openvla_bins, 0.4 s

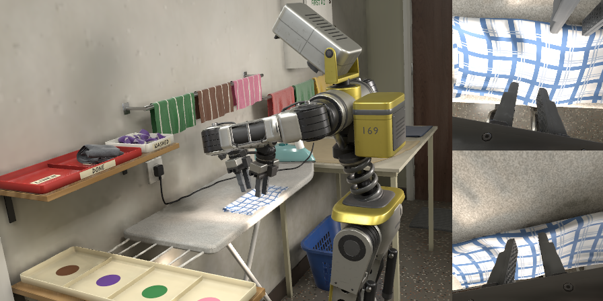R 76 137 1925, 27 95 12, 53 -25 81, 30. L 126 150 1835, -8 94 34, 66 -21 72, 27. Base. Camera 1513, -10 -97 -24

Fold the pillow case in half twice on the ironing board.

123 134 119 128 128 128 70 140 130 150 133 98 122 69 128 128 128
